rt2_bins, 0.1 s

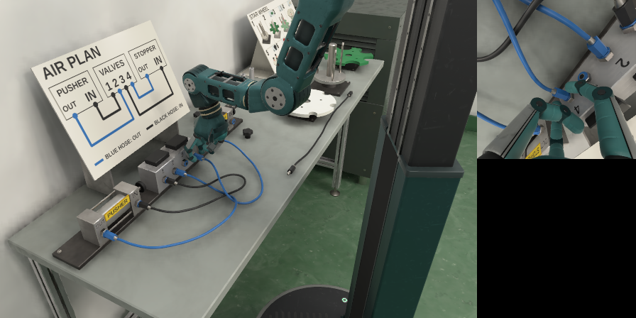R 402 -204 869, 31 -13 -94, 87 -36 34, 36, tips 0 29 104, 22 13 151, -21 12 151. Base. Camera 210 794 1534, 7 -83 -56, -100 -6 -3

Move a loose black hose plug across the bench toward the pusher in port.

0 128 128 128 128 128 128 196 128 128 130 128 128 128 128 128 128 128 128 128
